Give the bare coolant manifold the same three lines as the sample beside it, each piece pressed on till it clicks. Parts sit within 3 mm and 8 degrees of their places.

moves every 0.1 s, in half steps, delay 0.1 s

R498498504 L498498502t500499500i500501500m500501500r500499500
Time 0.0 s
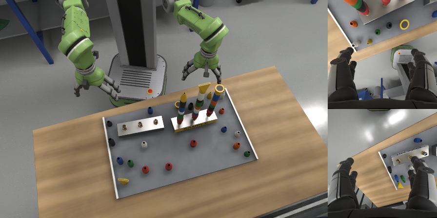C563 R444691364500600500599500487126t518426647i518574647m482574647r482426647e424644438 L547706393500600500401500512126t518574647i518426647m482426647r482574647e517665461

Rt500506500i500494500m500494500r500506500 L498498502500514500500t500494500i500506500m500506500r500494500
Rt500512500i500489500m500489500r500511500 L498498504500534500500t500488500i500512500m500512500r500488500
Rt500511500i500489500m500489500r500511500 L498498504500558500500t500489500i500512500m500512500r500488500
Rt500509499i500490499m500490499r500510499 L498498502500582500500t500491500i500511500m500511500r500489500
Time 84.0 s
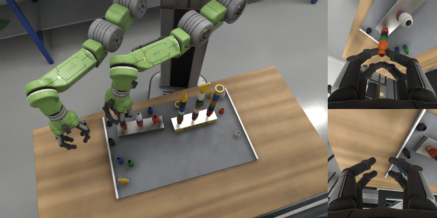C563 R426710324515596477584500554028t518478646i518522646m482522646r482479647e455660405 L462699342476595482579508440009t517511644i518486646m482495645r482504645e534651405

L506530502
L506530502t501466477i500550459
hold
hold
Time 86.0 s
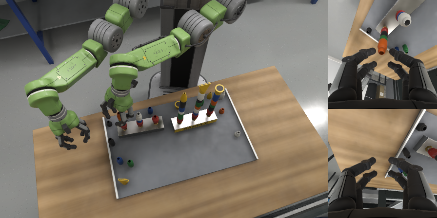C563 R426710324515596477584500554028t518478646i518522646m482522646r482479647e455660406 L463696342477596482579508440029t518522646i518478647m482479646r482522646e534650405

L512434496
L524418490
R504498502 L538410482500498498500
R514494500 L558416478
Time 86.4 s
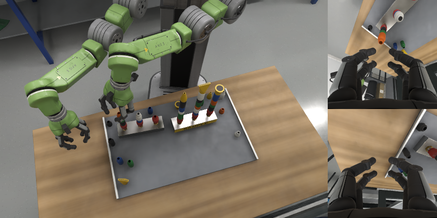C563 R426710324515596477584500554028t518478646i518522646m482522646r482479647e455660405 L466682340477596482580508440028t518522646i518478646m482478646r482522646e535642403

R526494498 L574430476502496496500
R550498492502498502500 L590450477504492496500
R574504486504498502500 L600466481504492496500
R592510479506498504500 L606486487504492494500
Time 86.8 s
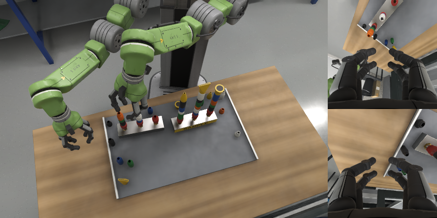C563 R433710322515596478584500555028t518478646i518522646m482522646r482479647e460661405 L482668335479596482582507443028t518522646i518478646m482478646r482522646e543637401

R600514473506498506500 L606498491504492494500
R602518469508498506500 L606512497504492494500
R602518465508500504500 L604522501504492494500
R598518459506500504500 L602530503504492494500
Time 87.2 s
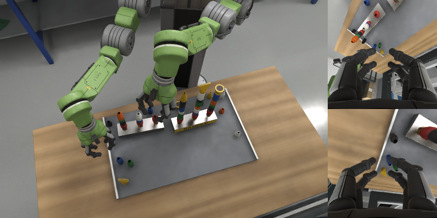C563 R454714316511598484583500556028t518478646i518522646m482522646r482479647e470661399 L504669333484597483585505448028t518522646i518478646m482478646r482522646e554641404

R592520459506502504500 L600534505504492494500
R576522464504502504500e536472460 L600540507506494494500
R558522472502502502500 L598546507504496494500
R536520484 L596550509504496494500
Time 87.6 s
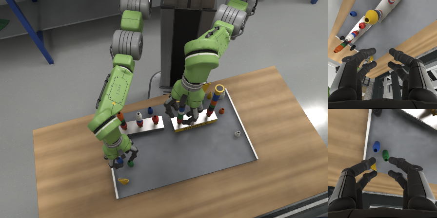C563 R472719307508599488584500555028t518478646i518522646m482522646r482479647e477656391 L525676333488598484588504452028t518522646i518478646m482478646r482522646e564647408

R518518494 L594552509504496496500
L590552511504496496500
R500500502 L588554511
L586558509502498496500
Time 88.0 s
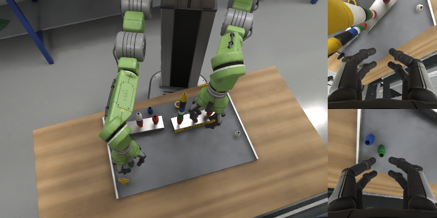C563 R476722305508599488584500555028t518478646i518522646m482522646r482479647e478656390 L545688335490599486589502455028t518522646i518478646m482478646r482522646e573655414

L586562509
L584562507
L582564507500500496500
L578568510
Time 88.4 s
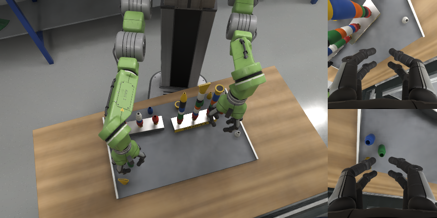C563 R476722305508599488584500555028t518478646i518522646m482522646r482479647e478656390 L562700336491599487590502455028t518522646i518478646m482478646r482522646e578661417

L574572510
L570574508500502498500
L564572506
L548566504
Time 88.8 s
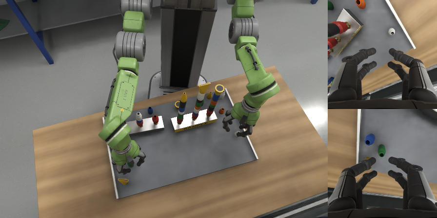C563 R476722305508599488584500555028t518478646i518522646m482522646r482479647e478656390 L578715337493599488589501455028t518522646i518478646m482478646r482522646e583670421

L532558504
L516540502
L506524502
L502510504
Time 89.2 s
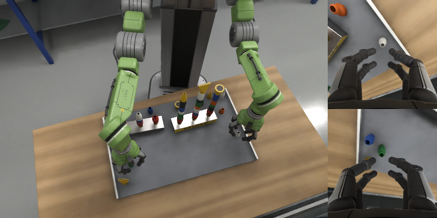C563 R476722305508599488584500554028t518478646i518522646m482522646r482479647e478656390 L586728337493599488589500454028t518522646i518478646m482478646r482522646e585675422

L500502504
hold
hold
hold
hold
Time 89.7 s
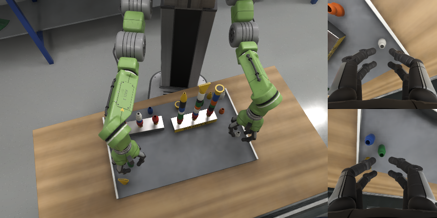C563 R476722305508599488584500554028t518478646i518522646m482522646r482479647e478656390 L586729338493599487589500455028t518522646i518478646m482478646r482522646e585676423

L498500502
R498500502 L496500502
hold
R498498504
hold
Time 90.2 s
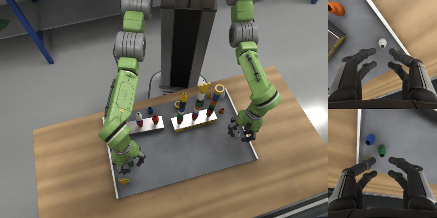C563 R475723305508599488584500555028t518478646i518522646m482522646r482479647e478656390 L585729338493599487589500455028t518522646i518478646m482478646r482522646e585676423

hold
R500510504500500502500
R500522504
R500532504
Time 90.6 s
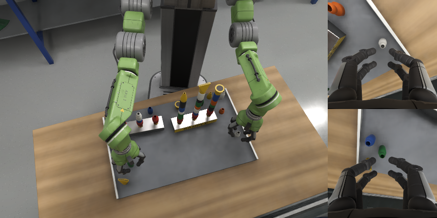C563 R475725305507599488584500554028t518478646i518522646m482522646r482479647e478657390 L585729338493599487589500455028t518522646i518478646m482478646r482522646e585676423

R498534502500502500500t500502500i500498500m500498500r500503500
R498530502t500504500i500496500m500496500r500505500
R500518502i500496500m500496500
R500508504t500504500i500496500m500496500r500505500
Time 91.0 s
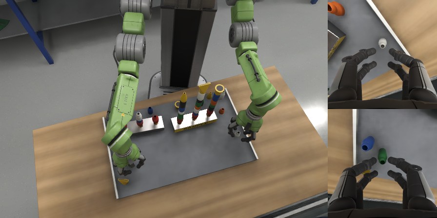C563 R475731305507599489584500554021t518482646i518519646m482519646r482482647e478658389 L585729338493599487589500455028t518522646i518478646m482478646r482522646e585676423

Rt500504500i500496500m500496500r500505500
Rt500504500i500496500m500496500r500505500
Rt500504500i500495500m500496500r500505500
Rt500499500i500501500m500495500r500505500
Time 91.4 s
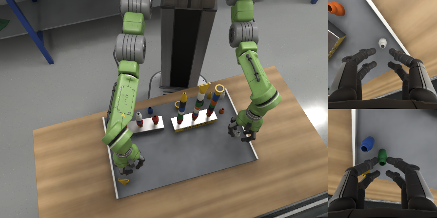C563 R475732305507599488584500554015t518485647i518516647m482514646r482488647e478658389 L585729338493599487589500455028t518522646i518478646m482478646r482522646e585676423

Ri500501500r500505500
Rm500495500r500505500
Rm500495500r500505500
Rm500495500
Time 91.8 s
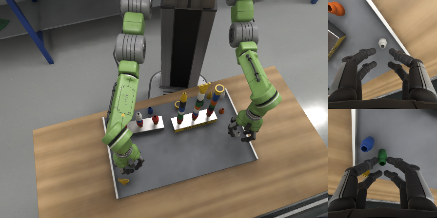C563 R475732305507599488584500554018t518484646i518517647m482509647r482493647e478658389 L585729338493599487589500455028t518522646i518478646m482478646r482522646e585676423

Rm500495500
Rt500506498i500490497m500492496r500509496
Ri500490496m500492495r500510495
Rt500506498m500492496
Ri500492497
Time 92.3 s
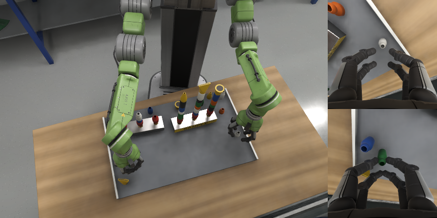C563 R475732305507599488584500554014t518485646i518515646m482507646r482495647e478658389 L585729338493599487589500455028t518522646i518478646m482478646r482522646e585676423

Ri500493498
hold
hold
R500490504
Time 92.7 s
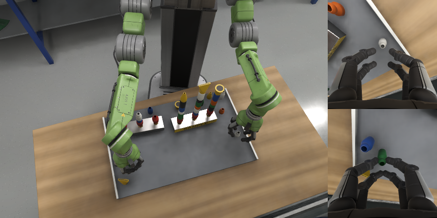C563 R475732305507599488584500554013t518485646i518515646m482507646r482495646e478658389 L585729338493599487589500455028t518522646i518478646m482478646r482522646e585676423

R500478504
R506460510498502500500t500506498i500492497m500491496r500509496
R514446518498504500500t500507497i500490496m500490495r500511495
R528436536500510500500t500508497i500489496m500488495r500512494
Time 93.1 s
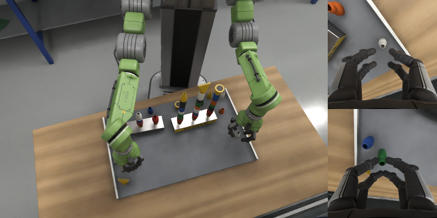C563 R476724307507599487585501552013t518486646i518514646m482507646r482495646e479660392 L585729337493599487589500455028t518522646i518478646m482478646r482522646e585676423

R540432554500514498500i500488495m500487494r500513494
R546438570500518500500t500509497i500486495m500486494r500515493
R544444578502518500500t500510496i500485494m500485493r500516492
R541452586504518500500t500511496i500484493m500484492r500517491
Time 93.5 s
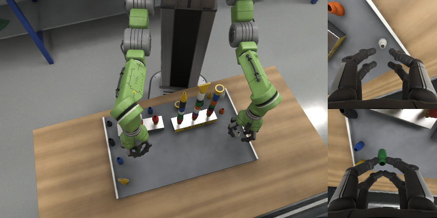C563 R485711320506599485591501542012t518486646i518514646m482507646r482496646e484665405 L586729338493599487589500455028t518522646i518478646m482478646r482522646e585676423

R535460590504518500500t500512495i500483493m500482491r500518491
R531468590506518500500t500513494i500481492m500481490r500519489
R525474586506518500500t500514494i500480491m500480489r500521488
R518486574504516500500i500479491m500479489r500522488
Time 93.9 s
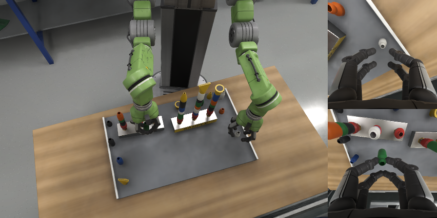C563 R492704339503599486596501529011t518487646i518514646m482507646r482496646e487669420 L586729338493599487589500455028t518522646i518478646m482478646r482522646e585676422

R514496560502512500500t500515493i500478490m500477488r500523487
R508504538502508500500t500516493i500476489m500476487r500524486
R504508520502506500500t500517492i500475488m500475486r500525485
R502506508t500518492i500474487m500474485r500526484
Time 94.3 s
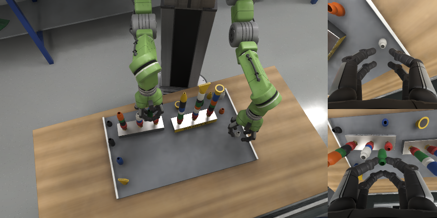C563 R494704347503599486597501522011t519487646i518514646m482506646r482496646e487671427 L586729338493599487589500455028t518522646i518478646m482478646r482522646e585676422

Rt500518491i500473486m500473484r500527483
Rt500519490i500472485m500472483r500528482
Rt500520490i500471484m500471482r500529481
Ri500470483m500470481r500530480
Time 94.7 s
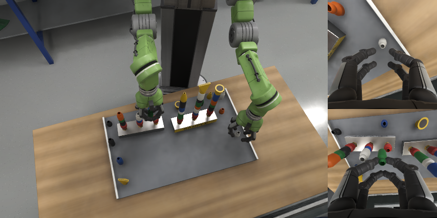C563 R494704347502599487598501522011t519487646i518514646m482506646r482496646e487671427 L586729337493599487589500455028t518522646i518478646m482478646r482522646e585676422

Rt500521489i500468482m500469480r500531479
Rt500522488i500467481m500468479r500532478
Rt500523488i500466480m500467478r500533477
R500500504500500498500t500523487i500465479m500466477r500534476
R510504506502500494500t500524487i500464478m500465476r500535475
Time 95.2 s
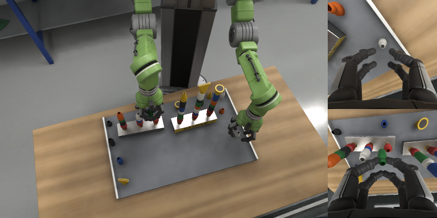C563 R494704348503599487598500522010t519488645i518514646m482506646r482496646e487671427 L586729338493599487589500455028t518522646i518478646m482478646r482522646e585676422

R518506508502500492500t500525486i500463477m500465475r500536474
R518508506502500492500i500462476m500464474r500537472
R512512504502500494500t500526485i500461475m500463473
R506512504i500460474m500462472r500538470
